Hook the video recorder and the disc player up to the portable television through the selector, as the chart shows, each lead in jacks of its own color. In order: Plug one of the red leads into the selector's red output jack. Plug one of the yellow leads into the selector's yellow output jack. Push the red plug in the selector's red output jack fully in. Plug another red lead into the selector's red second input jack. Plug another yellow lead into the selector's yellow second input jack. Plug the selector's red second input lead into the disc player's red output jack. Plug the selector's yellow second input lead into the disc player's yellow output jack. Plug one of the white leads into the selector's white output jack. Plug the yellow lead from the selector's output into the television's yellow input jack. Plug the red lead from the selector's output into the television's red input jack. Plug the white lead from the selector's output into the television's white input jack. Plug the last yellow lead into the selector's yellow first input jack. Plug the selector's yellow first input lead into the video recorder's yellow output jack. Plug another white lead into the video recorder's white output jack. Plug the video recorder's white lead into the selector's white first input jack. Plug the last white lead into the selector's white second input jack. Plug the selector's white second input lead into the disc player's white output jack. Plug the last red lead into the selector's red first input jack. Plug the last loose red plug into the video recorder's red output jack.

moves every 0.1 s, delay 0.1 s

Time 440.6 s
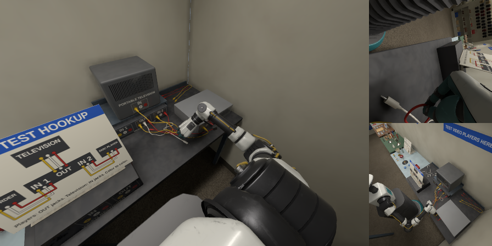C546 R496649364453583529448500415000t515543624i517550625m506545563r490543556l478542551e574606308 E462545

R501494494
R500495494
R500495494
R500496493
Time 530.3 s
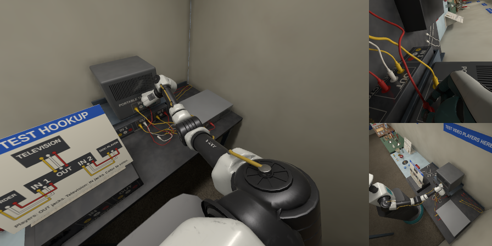C546 R441627408459576551422500437001t516535624i516557625m507545563r490543556l478542551e506594327 E462545

R502497496
hold
hold
hold
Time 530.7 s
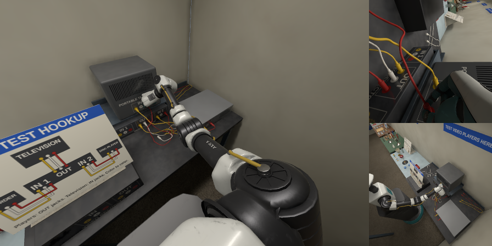C546 R441627407459576551422500437000t514535623i516557625m507545563r490543556l478542551e507595326 E462545

R500497498
hold
R501497497
hold
Rt501510497i502490496
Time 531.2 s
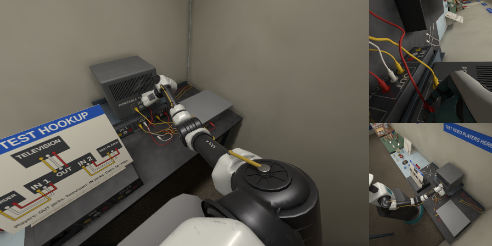C546 R441627407459576551422500437000t514535623i516557625m507545563r490543556l478542551e507595327 E462545

Rt500502500i500498500
Rt500498500i500502500
Rt500496500i499503500
R500498498t500495499i499504499
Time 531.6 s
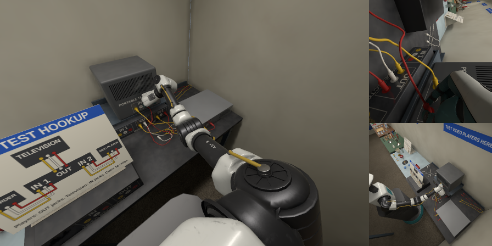C546 R441627407459576551422500437004t514534624i516559626m507545563r490543556l478542551e507595327 E462545

Rt500497500
Ri500504500m500500502r500499502l500499501
Rm500499505r500499504l501497503
Rm500499503l501498505
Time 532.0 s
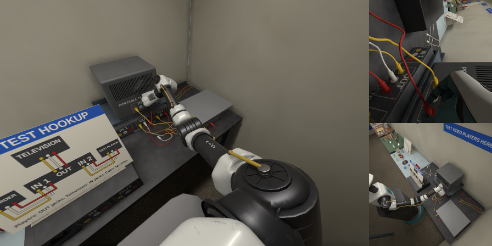C546 R441627407459576551422500437010t514530624i515564625m507545564r490542557l478541551e507595327 E462545

Rt501499501m500499506r500499506
Rm500500505l500500502
Rm500500505r500499505l500500502
Rr500500502
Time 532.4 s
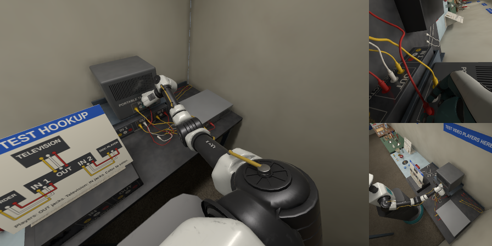C546 R441627407459576551422500437011t515529625i516565625m507543571r490541564l479539556e507595327 E462545

Rm499500502r500500502l500500502
R503491495
R506482492m500500501l500500502
R512475485
R518476476
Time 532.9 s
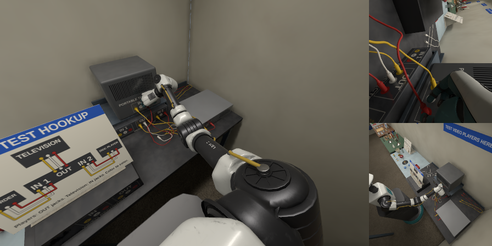C546 R442624406459576551422500437011t515529625i516565625m506543574r490540566l478539559e508596326 E462545

R523482466
R526490460500499499500
R528500459499498499500
R529508460499498499500
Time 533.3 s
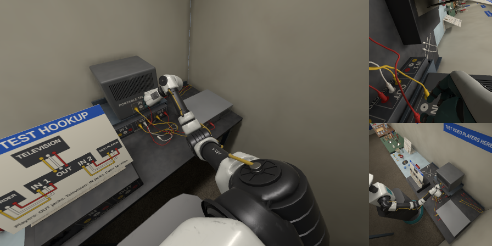C546 R450617395460576551422501437011t515529625i516565625m506543574r490540566l478539559e519607321 E462545

R528517463498497499500
R528523466498495498500
R525525471497495498500
R521523474498496499500
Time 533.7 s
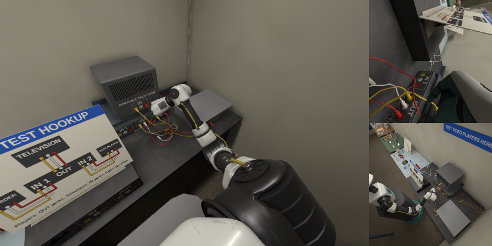C546 R461623380459577548425501434011t515529625i516565625m506543574r490540566l478539559e536616314 E462545

R515517479498497499500
R511512485
R506506491499498499500
hold
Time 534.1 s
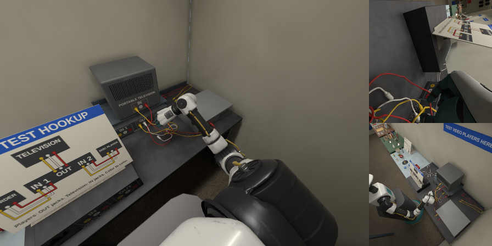C546 R468631372458579545428501431011t515529625i516565625m506543574r490540566l478539559e548618310 E462545

R499499499
hold
hold
hold
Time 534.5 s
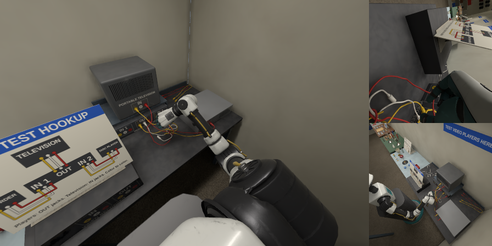C546 R469632371458580544428501430011t515529625i516565625m506543574r490540566l478539559e549618309 E462545

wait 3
R501501498500497500500
R503505497500494500500
R505509496500490499500
R506512495499488499500
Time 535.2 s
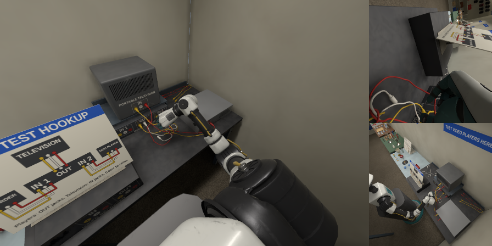C546 R470634371456580542432501426011t515529625i516565625m506543574r490540566l478539559e549618310 E462545

R506512495499486499500
R507514494499485498500
R507514494499484498500
R507515494499484498500
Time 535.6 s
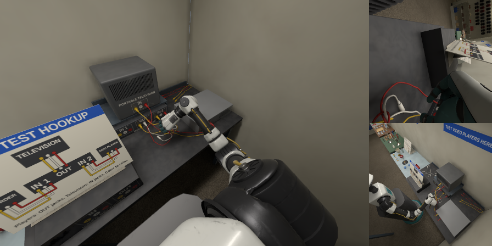C546 R473641368450581530450501413011t515529625i516565625m506543574r490540566l478539559e547616312 E462545

R506516495499484498500
R506517495499484498500
R505517497499486498500
R503515499499488499500
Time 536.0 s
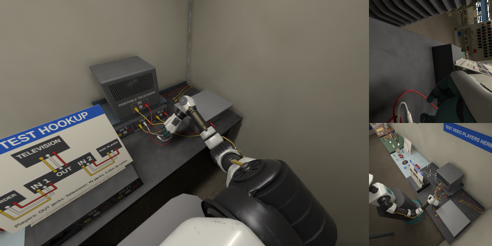C546 R475647366446582518468501405011t515529625i516565625m506543574r490540566l478539559e543616313 E462545

R501513500500491499500
R500509500500493499500
R500504499
hold
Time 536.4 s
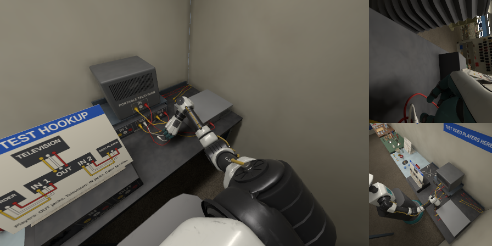C546 R475652366445583511480500402011t515529625i516565625m506543574r490540566l478539559e537615315 E462545

hold
hold
R500501499500501497500
R500504500499502495500
R500507500499503492500
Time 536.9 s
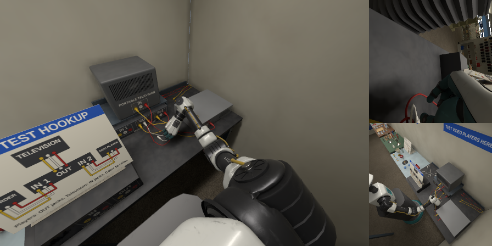C546 R475653366448584512479500402011t515529625i516565625m506543574r490540566l478539559e535615315 E462545

R501510500499503491500
R503512499499503493500
R505511499499502496500
R505509499
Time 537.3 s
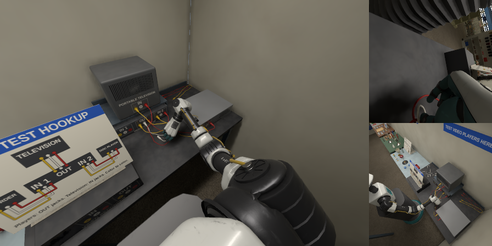C546 R477658367457589512475501403011t515529625i516565625m506543574r490540566l478539559e532616314 E462545

R503505499
R501502499
hold
hold
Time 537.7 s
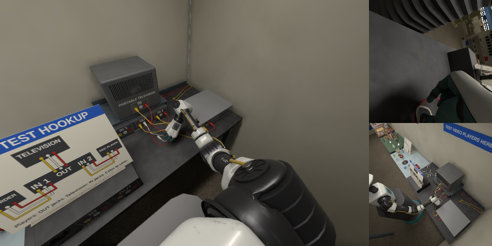C546 R478661367457590512475501403011t515529625i516565625m506543574r490540566l478539559e532616314 E462545

hold
Rt500506500i500495500
hold
Rt500506500i500495500
Rt500506500i500494500
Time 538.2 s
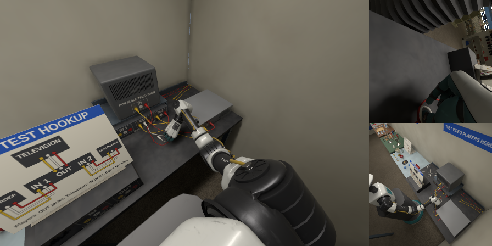C546 R478661367457590512475501403003t515534625i516561626m506543574r490540566l478539559e531616314 E462545

Rt500505500i501495500
Rt500506500i501494500
Rt500506500i501494500
Rt500507500i501494499
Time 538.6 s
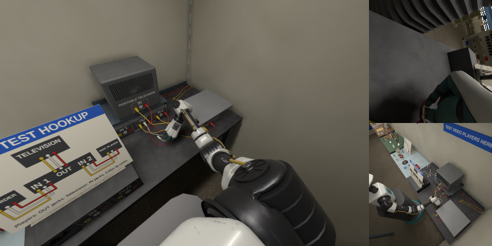C546 R478661367457590512475501403000t515540625i516555626m506543574r490540566l478539559e531616314 E462545

Rt500507499i501492498
Rt501507497i501493498
Rt501515495i502486495m500500498r500500497l501500498
Rt502521492i504480491m500500497
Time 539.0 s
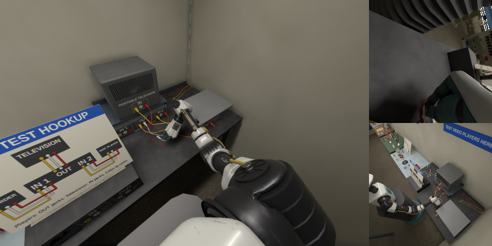C546 R478661367457590512475501403000t515541626i517552626m506543574r490540566l478539559e531616314 E462545

Rt502522492i504480491m500500497r500500497l501501497
Rm500500497r500500497
Rm500500497r500500497l501500498
Rt505519493m500500497r500500497l500500498
Rm500500497r500500497l500500498
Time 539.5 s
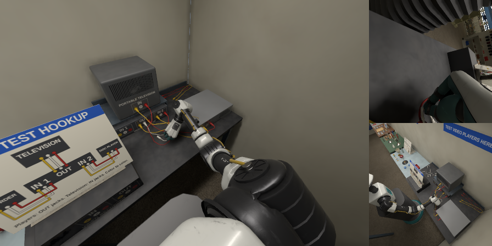C546 R478661367457590512475501403000t511544625i517548625m506543568r490540560l479540555e531616314 E462545

Rm500500497l500500498
Rm500500497r500501497l500501498
Rm500500497l500501498
Rm500501498r500501498
Rm500501498r500501499l500501499
R500497499t505518493
R499490499t505511496i502491496m500500502r500500501l500500501
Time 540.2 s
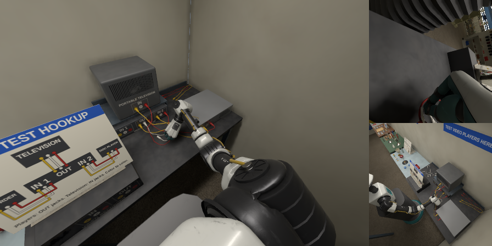C546 R478661367457590512475501403000t511544625i517548625m506545563r490542557l478541551e531616314 E462545

R497481499t504496499i499505500m500499505r500499506l501497503
R497476499501504501500t503486500i497517502m500500507r500499505l501498507
R497476499501508502500t502486500i498514501m500500506
R499482498501512502500i499510500m500500503r500500502l500500504
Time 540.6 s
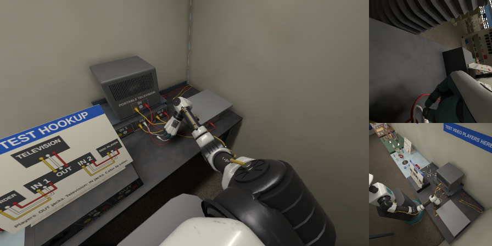C546 R477654367457589514472501404000t515536624i516559626m506544570r490541562l479539557e533616315 E462545

R500488498502514502500m500500502r500500502
R501492497502516502500m500500502r500500502l500500501
R501493498502516503500r500500502
R501493498501516503500r500500502
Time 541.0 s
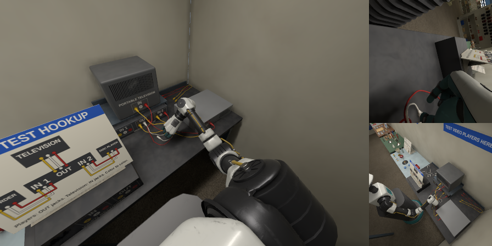C546 R477650367459588524453502412010t515529624i515565625m507544573r490541564l479539559e541617312 E462545

R501494499501516503500m500499501
R501494499502516502500
R501494499502516502500
R500494499502516503500
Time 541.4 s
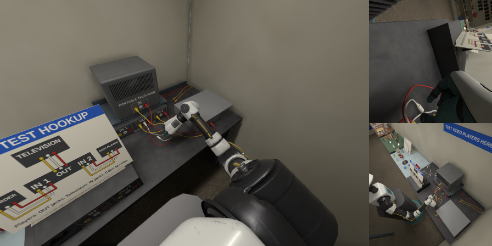C546 R477648368463586535435502424010t515529624i515565625m507543574r490541566l479539559e550619308 E462545

R501495499502516503500
R501496499502514502500
R501496498501512502500
R499496499501509502500
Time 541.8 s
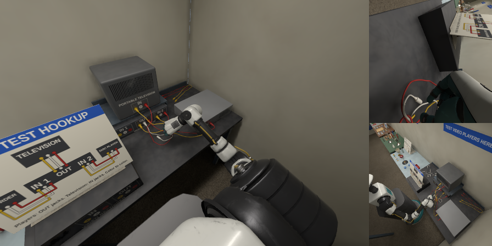C546 R478646368468584544421501439010t515529624i515565625m507543574r490541566l479539559e557620303 E462545

R499497499501507501500
R499498499
hold
hold
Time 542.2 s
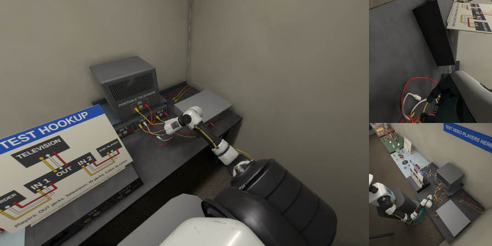C546 R478646368471583547416501446010t515529624i515565625m507543574r490541566l479539559e559621301 E462545

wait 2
R500499499500504500500
R500499498500508500500
R499500498500512500500
R499500498499514500500
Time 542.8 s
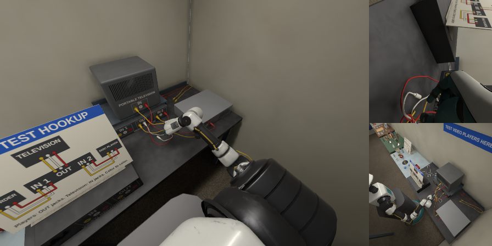C546 R478646368474583548412500452010t515529624i515565625m507543574r490541566l479539559e559621299 E462545

R499501498499516500500
R499501498499517500500
R498501497499518500500
R498501498499518499500
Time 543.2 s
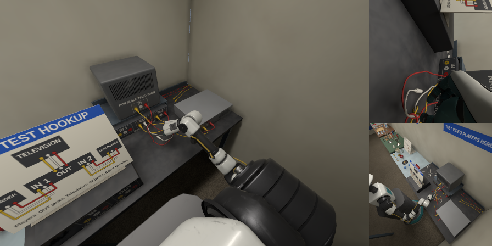C546 R479647368485584551404500472010t515529624i515565625m507543574r490541566l479539559e556625293 E462545

R499501498499518499500
R499501498499518499500
R499501498499518500500
R499501498499518500500
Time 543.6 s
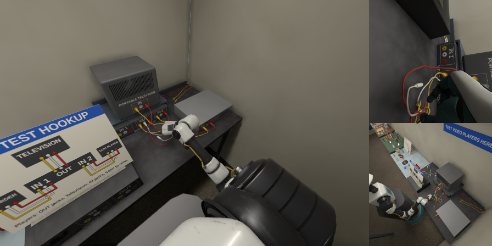C546 R479648368498585552400500497010t515529624i515565625m507543574r490541566l479539559e548631286 E462545

R499502499499518499500
R499503499499518499500
R499505500499518500500
R499506500499518500500
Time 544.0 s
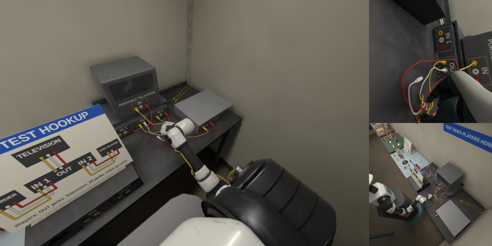C546 R480650368513587548403500525010t515529624i515565625m507543574r490541566l479539559e535634277 E462545

R499507500500516500500
R499507500500514500500
R499505500500511500500
R499503499500508500500
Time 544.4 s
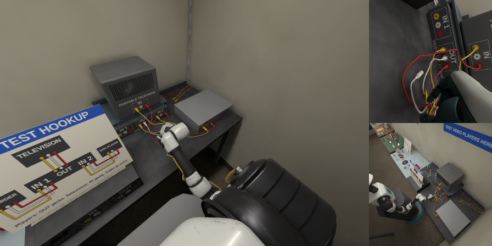C546 R480653368521587545409500542010t515529624i515565625m507543574r490541566l479539559e529635273 E462545

hold
hold
R500499499500500499500
hold
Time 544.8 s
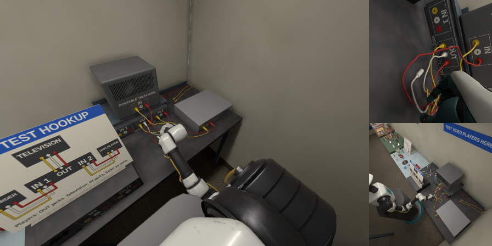C546 R480653368523587544412500547010t515529624i515565625m507543574r490541566l479539559e526635271 E462545

hold
R501504500
R502510500
R503514500
